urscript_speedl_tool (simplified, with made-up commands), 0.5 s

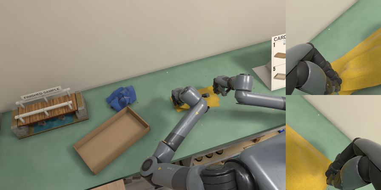R 332 958 786, -3 100 8, -38 -9 92, 0, tips 16 42 124, 24 52 125, 6 51 125, -13 52 121. L 134 971 731, -1 100 1, 30 2 -95, 0, tips 15 -39 124, 23 -45 123, 6 -52 125, -13 -48 121. Camera 1027, -5 77 63, 100 7 0

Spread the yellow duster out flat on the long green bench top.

right: speedl(in_tool([-0.002, 0.003, -0.007, -0.01, 0.00, 0.00]), a=5)
right: rq_move(255)
right: set_thumb([0.000, 0.008, -0.003])
right: set_index([-0.002, -0.004, -0.001])
right: set_middle([0.000, -0.003, -0.002])
right: set_ring([0.000, 0.000, 0.000])
left: speedl(in_tool([-0.001, -0.007, -0.004, 0.00, 0.00, 0.00]), a=5)
left: rq_move(255)
left: set_thumb([0.000, 0.000, 0.000])
left: set_index([0.000, 0.000, 0.000])
left: set_middle([0.000, 0.000, 0.000])
left: set_ring([0.000, 0.000, 0.000])
